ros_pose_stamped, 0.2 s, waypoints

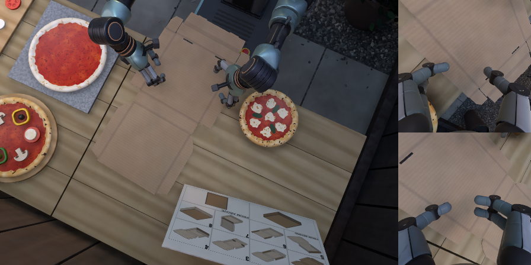R 586 -62 62, -6 53 -85, 77 56 30, 38, tips 0 -31 131, 12 24 131, -12 23 130. L 538 125 58, -1 -39 -92, -71 -64 28, 81, tips 0 45 144, 12 -33 133, -12 -74 147. Base. Camera 853 206 1086, -14 -7 -99, -44 90 0
right_pose: {position: {x: 0.5856, y: -0.0619, z: 0.0617}, orientation: {x: -0.403, y: -0.873, z: -0.237, w: 0.143}}
right_gripper: {position: 0.0378}
right_thumb: {thumb_x: 0.0000, thumb_y: -0.0312, thumb_z: 0.1311}
right_index: {index_x: 0.0115, index_y: 0.0238, index_z: 0.1309}
right_middle: {middle_x: -0.0115, middle_y: 0.0235, middle_z: 0.1304}
left_pose: {position: {x: 0.5376, y: 0.1254, z: 0.0584}, orientation: {x: 0.904, y: -0.380, z: 0.071, w: 0.185}}
left_gripper: {position: 0.0811}
left_thumb: {thumb_x: 0.0000, thumb_y: 0.0446, thumb_z: 0.1445}
left_index: {index_x: 0.0115, index_y: -0.0331, index_z: 0.1325}
left_middle: {middle_x: -0.0115, middle_y: -0.0741, middle_z: 0.1469}
base: {forward: 0.0000, left: 0.0000, turn_left: 0.000}

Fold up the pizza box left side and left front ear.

right_pose: {position: {x: 0.5801, y: -0.0433, z: 0.0629}, orientation: {x: -0.346, y: -0.888, z: -0.265, w: 0.147}}
right_gripper: {position: 0.0317}
right_thumb: {thumb_x: 0.0000, thumb_y: -0.0252, thumb_z: 0.1291}
right_index: {index_x: 0.0115, index_y: 0.0227, index_z: 0.1311}
right_middle: {middle_x: -0.0115, middle_y: 0.0229, middle_z: 0.1302}
left_pose: {position: {x: 0.5239, y: 0.1281, z: 0.0585}, orientation: {x: 0.923, y: -0.323, z: 0.064, w: 0.200}}
left_gripper: {position: 0.0767}
left_thumb: {thumb_x: 0.0000, thumb_y: 0.0397, thumb_z: 0.1395}
left_index: {index_x: 0.0115, index_y: -0.0332, index_z: 0.1323}
left_middle: {middle_x: -0.0115, middle_y: -0.0740, middle_z: 0.1470}
base: {forward: 0.0001, left: 0.0000, turn_left: 0.000}
